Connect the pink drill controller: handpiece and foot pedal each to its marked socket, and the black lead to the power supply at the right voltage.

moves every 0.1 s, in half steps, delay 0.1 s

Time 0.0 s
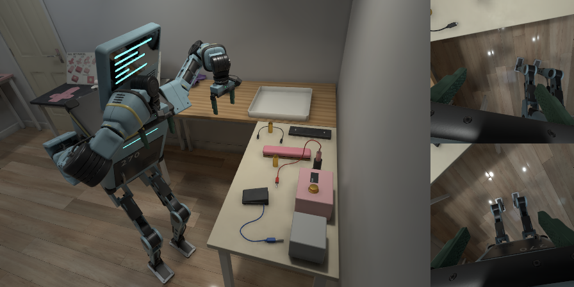C536 R430637449500600500431500427110e396609384 L492649521500600500432500427110e466602594

hold
B504501505
B513503517
B525507534
B537510549
B546513560
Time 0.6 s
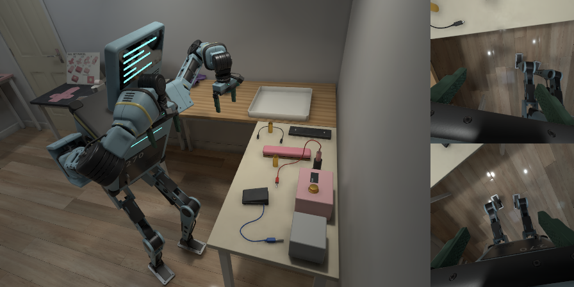C536 R439637449500600500436500423110e407609383 L496649526501600500437500423110e466602596

B551515567
B551515567
B549514564
B543513557
B534510545
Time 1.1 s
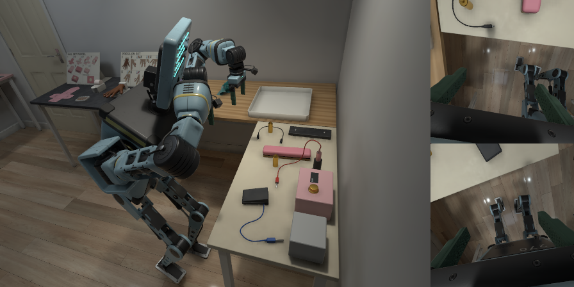C536 R475637456500600500457500410110e458609383 L512649544500600500457500410110e465602604

B522506530
B509502514
hold
hold
hold
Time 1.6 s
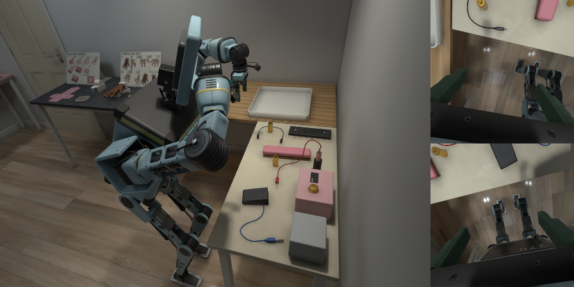C536 R484637460500600500464500407110e479609388 L514649550500600500464500407110e464602608

hold
hold
hold
hold
R502504496e496496494
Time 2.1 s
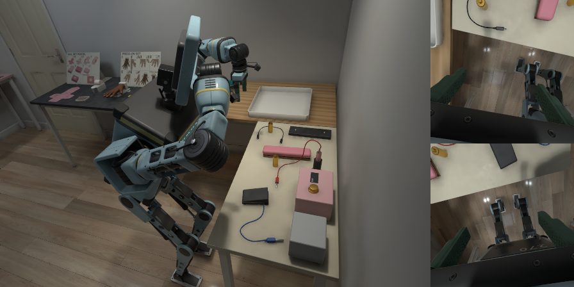C536 R484637460500600500464500407110e478609387 L514649550500600500464500407110e464602608

R505508489500498500495e490492484
R508512479e483490474
R511518468500496500495e477492465
R514526456500494500500e470490452
R519536447500492500495e472504447
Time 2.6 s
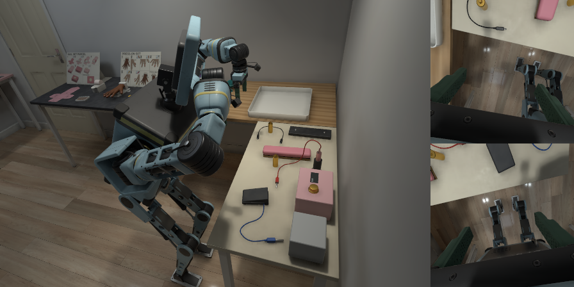C536 R487641454500600500466500406100e475607382 L515649550500600500464500407110e464602608

R522540440500492500500
R522546435500492500495
R522544435500492500500
R522544435500490500495
R522542435500490500500
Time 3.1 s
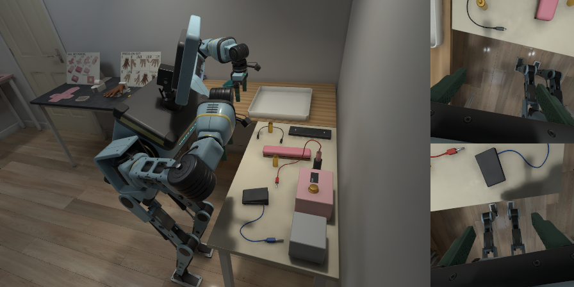C536 R492652437500600500474500404085e469615368 L515649550500600500464500407110e464602608

R525540434500492500495
R525542434498492499500e469532459
R523542433498492499495
R522540435500492500500
R524538436500492500495
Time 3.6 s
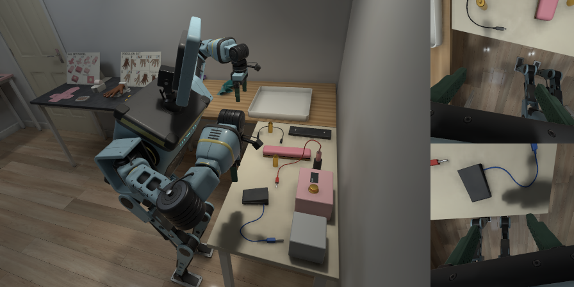C536 R498663420500600500482500402075e461625356 L515649550500600500464500407110e464602608

R524542436498490499500
R524544436498490499495
R524544436500492500500
R523542433500492500495
R521540437500492500500e473516483
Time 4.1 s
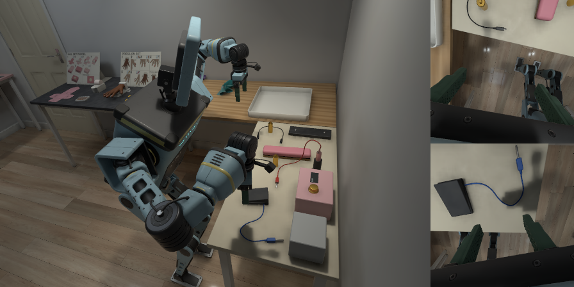C536 R505675402499600500490500401060e453634348 L515649550500600500464500407110e464602608

R521536441498492499495
R518528453499494497500
R511526463500496500495
R508514475
R504508486500498500500
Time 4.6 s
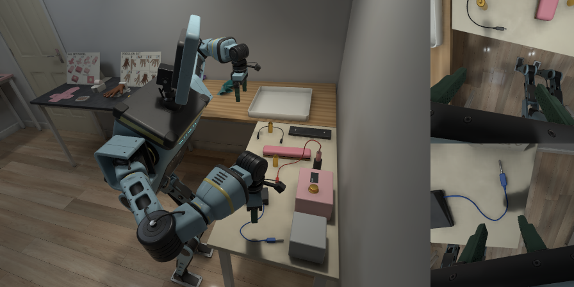C536 R509683389500600500496500400050e447639344 L515649550500600500464500407110e464601608

R503502495
R501500498
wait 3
L503500499
L506502496498500499500
L512504493495500496500e509514504
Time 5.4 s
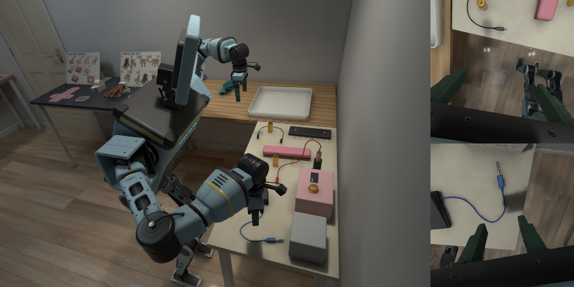C536 R509683388500600500497500400050e447639344 L515649550500600500464500407110e464601608

L519508487492498494500
L527510484490498493500e519524507
L534510481486498491500
L539512474483496490500e528536511
L544512468481494489500e534542512
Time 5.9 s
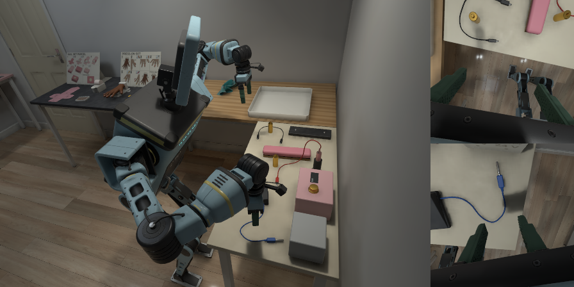C536 R509683388500600500497500400050e447640344 L522651546507599490466493406110e468606609

L550512464477494487500e538548509
L555512460476494486500e538554509
L556510456472492484500e539558507
L559510450469490485500e542566505
L562508448465490486500e542572500
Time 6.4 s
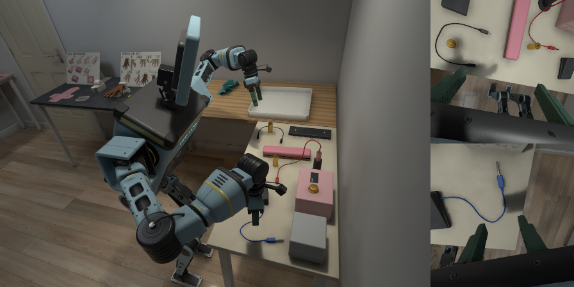C536 R509683388500600500497500400050e447640344 L536655535520593469470476408110e478619612

L564506444461490488500e544578496
L565502442459488487500e541582493
L561506445460488490500e539584488
L549518452469500494500
L531534457486516498500e544578472
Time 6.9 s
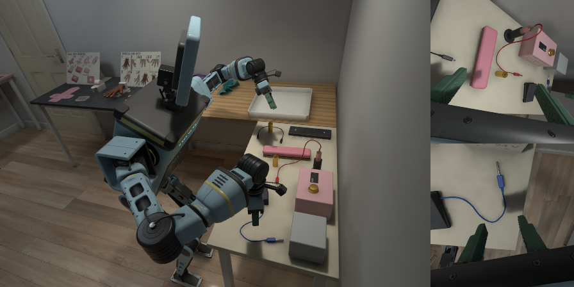C536 R509683388500600500497500400050e447640344 L552657521532575442475448419110e489641610

L514546456498528499500e545562466
L502546450505534498500e549550461
L497546441508540497500e554544452
L492544432509544495500e560538444
L489536426510546494500e560524440
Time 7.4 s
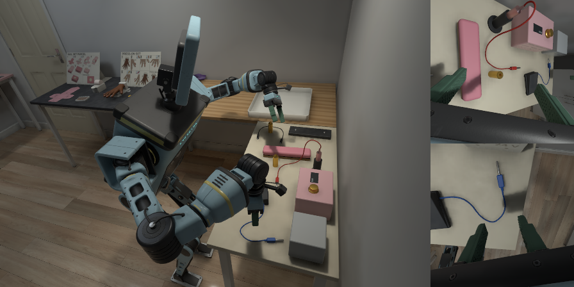C536 R509683388500600500497500400050e447640344 L554668507514575435451448430110e503658600

L483534423512548493500e562516434
L481524424514550489500e561502432
L478524425517550488500e558494428
L476520429518550486500e555484426
L475518435520550485500e550476427
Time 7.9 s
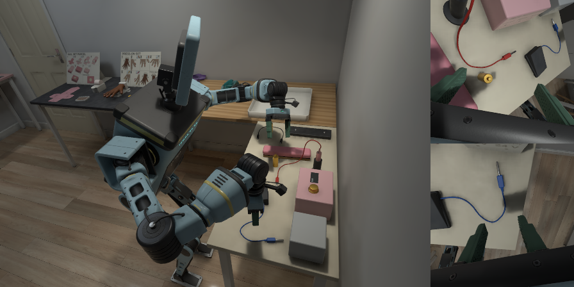C536 R509683388500600500497500400050e447640344 L549676486493583444419462455110e519661582

L476516442521548483500e545470428
L480510449522546482500e540464430
L482508458524542483500e534460434
L485506466524540483500e527456438
L489504472523536484500e522456444
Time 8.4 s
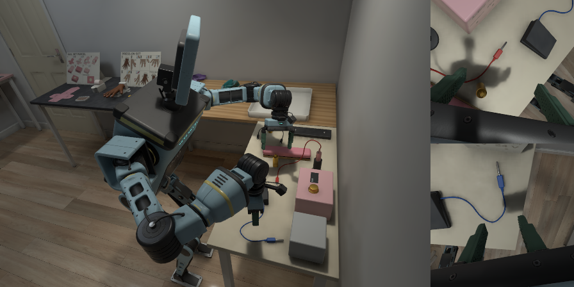C536 R509683388500600500497500400050e447639344 L544680472487594468402483488110e531652563

L492502479523532484500e519458447
L497502483520528485500e513460453
L499498488519526487500e508462460
L500498491517522488500e506464465
L501498494516518490500
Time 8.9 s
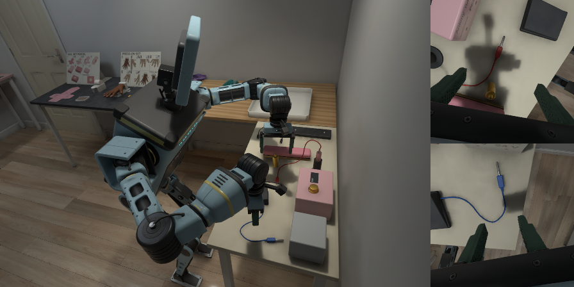C536 R509683388500600500497500400050e447640344 L543680467494599490401496515110e535641549

L502498496512514493500e502476477
L503496499510510494500
L501498498506506496500
L501500498504504497500
hold
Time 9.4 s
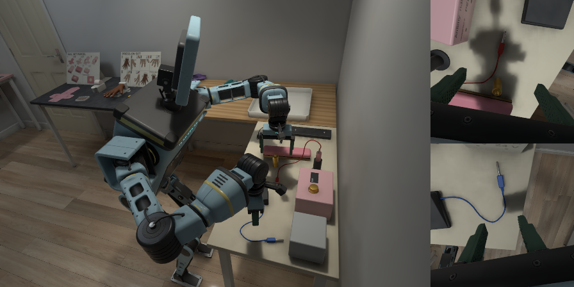C536 R509683388500600500497500400050e447640344 L543680467500600499403500524110e535636543

hold
L499506497500500500485
L498516495500500500473
L498532490
L499542488500500500481
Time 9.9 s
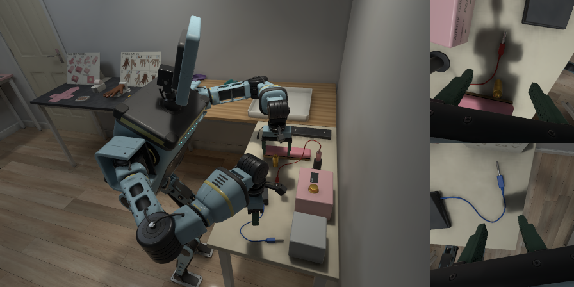C536 R509683388500600500497500400050e447640344 L543682466500600500403500525084e536636542

L502548487e502518492
L503548488500500500489
L503550488
L502550487500500500488
L502550487
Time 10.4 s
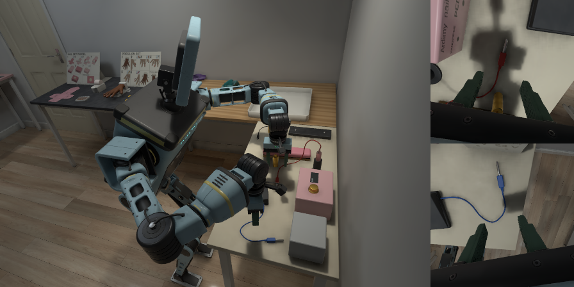C536 R509683388500600500497500400050e447640344 L543695463500600500403500525053e536642539

L503546488498500499488
L502534490
L501522494
L499510497
hold
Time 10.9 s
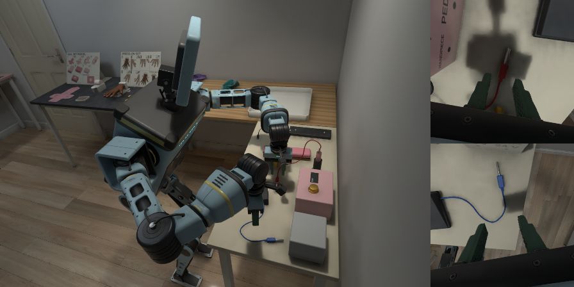C536 R509683388500600500497500400050e447640344 L544704460500600499403500525036e536648537

hold
L500502500
L500504500
L500508500
L500510500
L498512499
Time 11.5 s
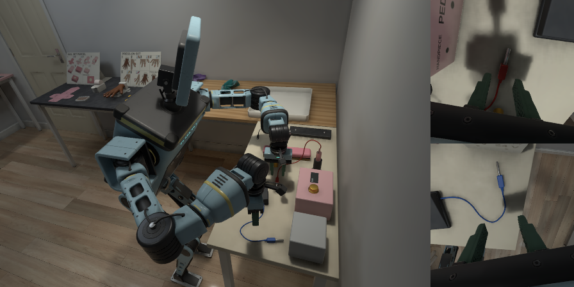C536 R509683388500600500497500400050e447640344 L544705460500600499403500525036e536649537

L498512499
L500510500e499498497
L500510500
L500512500
L500514500
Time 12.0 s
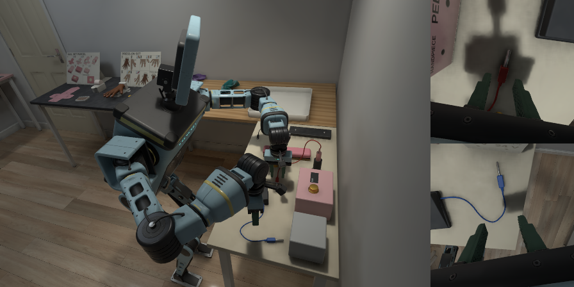C536 R509683388500600500497500400050e447639344 L544708460500600499403501525036e536649537

L500510500
L499510502
L499512502
L500512500
L500510500
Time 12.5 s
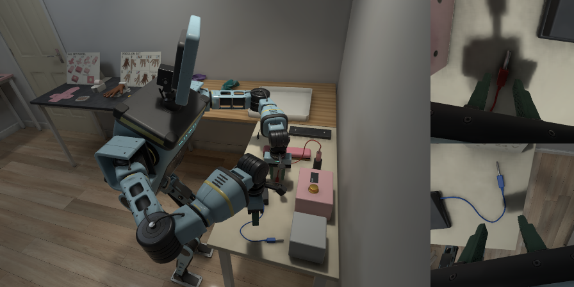C536 R509683388500600500497500400050e447640344 L543712460500600499403500525036e535651537

L500510500
L500510500
hold
L500504500
hold
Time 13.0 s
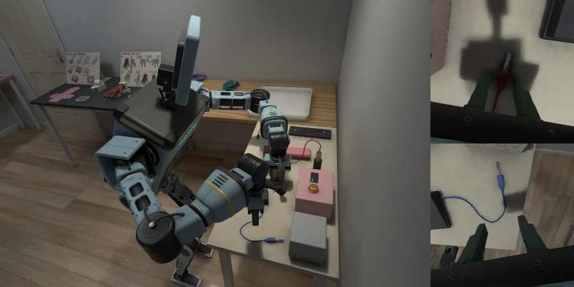C536 R509683388500600500497500400050e447640344 L543714460500600499403500525036e535652537

L500502500
L500502500
L500504500
L500504500
L500504500
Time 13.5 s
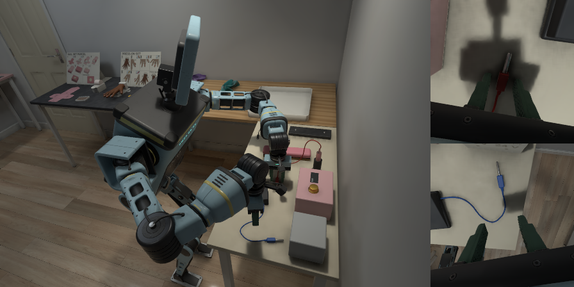C536 R509683388500600500497500400050e447640344 L543715460500600499403500525036e535653537

hold
L500502500
L498502499
hold
L501502498
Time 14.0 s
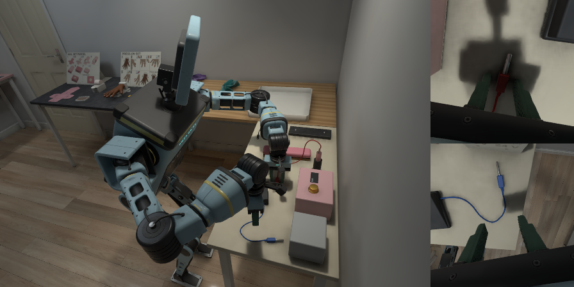C536 R509683388500600500497500400050e447640344 L543716460500600499403500525036e535653536

hold
L500504500
hold
L500500500
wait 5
L500500500500500500486
hold
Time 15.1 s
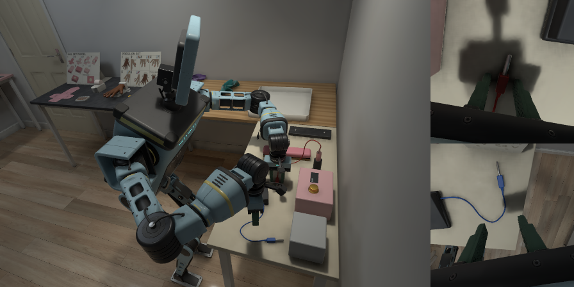C536 R509683388500600500497500400050e447640344 L543716460500600499403500525036e535653536

L499500502
hold
hold
L500500500500500500478
hold
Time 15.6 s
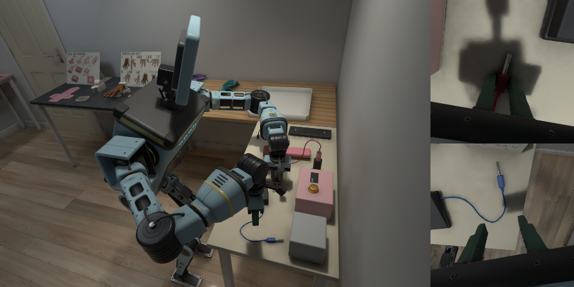C536 R509683388500600500497500400050e447640344 L543716460500600499403500525022e535653536

hold
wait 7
L501496498500498500500
L501490498500496500500
L502482496500492500500
L502476496500488500500
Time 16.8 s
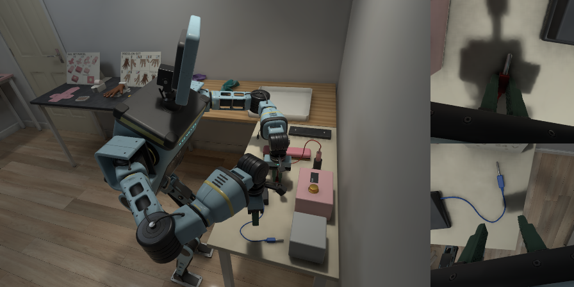C536 R509683388500600500497500400050e447640344 L543714460500600499403500523013e535653536

L503472495499484502500
L501474494499480502500
L502480492498474499500
L504486491498470499500
L504488491498470499500
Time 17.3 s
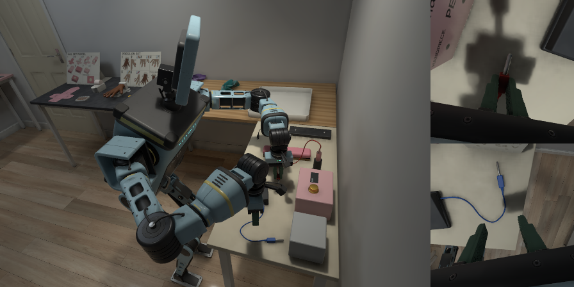C536 R509683388500600500497500400050e447640344 L544708458500600498400500504013e536651535

L502490490498470499500
L502490490498470499500
L504492491498470499500
L504492491498470499500e500490491
L504492491498468499500
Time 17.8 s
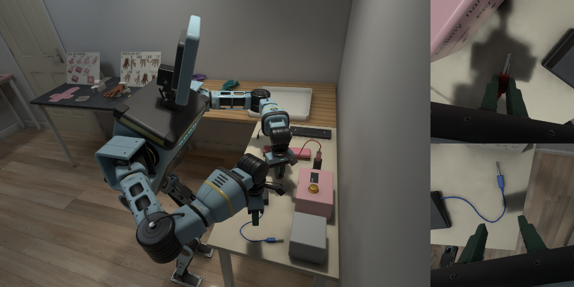C536 R509683388500600500497500400050e447640344 L545706456502600497403501476013e536650534

L504492491498468499500
L502496492500468500500
L502494490500468500500
L504494491498470499500
L503494493498470499500
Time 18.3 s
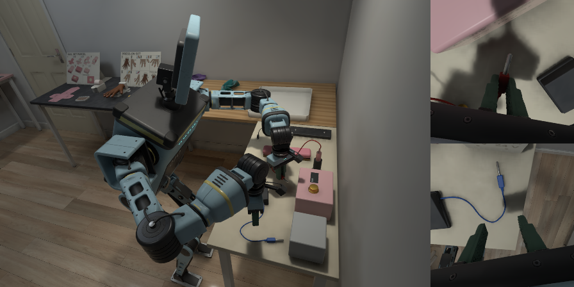C536 R509683388500600500497500400050e447639344 L546704453503600497415501448013e535649531

L503494495498470499500
L503496493499468497500
L502498492499468497500
L502498492498470499500
L503496493498470499500e501494494
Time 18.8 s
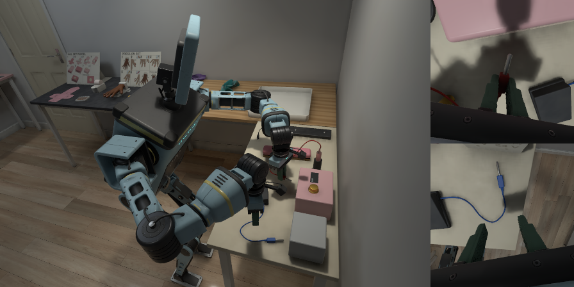C536 R509683388500600500497500400050e446639344 L546703451505600497433501425013e535649530

L503496493498468499500
L503498495498470499500
L504500497500474500500
L504500497500478500500
L502500496498482499500
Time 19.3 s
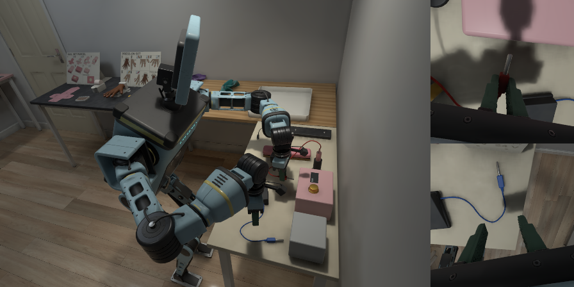C536 R509683388500600500497500400050e447639344 L547702450507600497456501410013e535649528

L502500496498486499500
L501500498500490500500
L501500498500494500500
hold
hold
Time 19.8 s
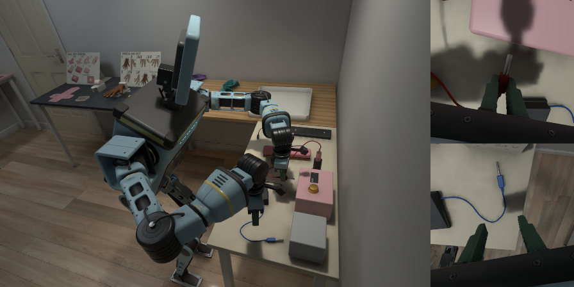C536 R509683388500600500497500400050e447639344 L548702449507600497465500406013e535649527

L499504502
L501508503501500503500
L505512504
L506512507501500503500
L507514508503500504500
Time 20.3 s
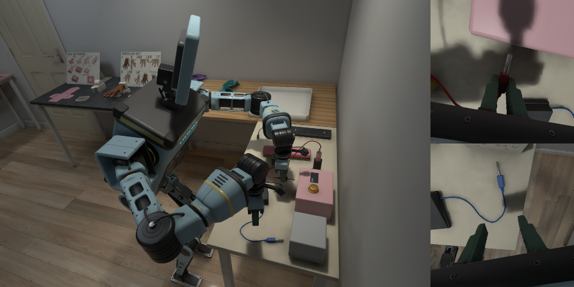C536 R509683388500600500497500400050e447639344 L548704450506600498465500406013e535650527

L507514508502500505500
L506514507502500505500
L506512507
L508510506501500503500
L509508504500500504500
